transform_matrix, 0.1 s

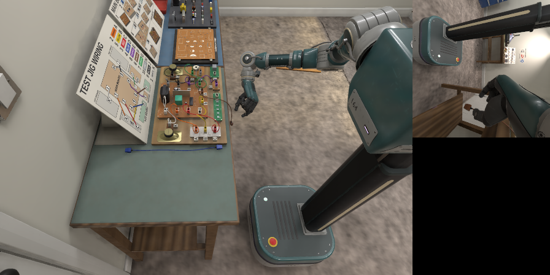R 301 -351 707, 55 40 -73, -60 80 -1, 17, tips 15 25 124, 15 69 125, 7 44 74, -10 41 66, -21 39 59. Base. Camera 485 376 1550, -3 -57 -82, -100 2 1
matrix: -0.581 -0.604 0.545 0.301 -0.450 0.797 0.403 -0.351 -0.678 -0.011 -0.735 0.707; gripper: 0.017; thumb: 0.015 0.025 0.124; index: 0.015 0.069 0.125; middle: 0.007 0.044 0.074; ring: -0.010 0.041 0.066; little: -0.021 0.039 0.059
base: 0.000 0.000 0.000

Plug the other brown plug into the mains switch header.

matrix: -0.579 -0.608 0.544 0.312 -0.454 0.794 0.404 -0.343 -0.677 -0.013 -0.736 0.694; middle: 0.007 0.043 0.074
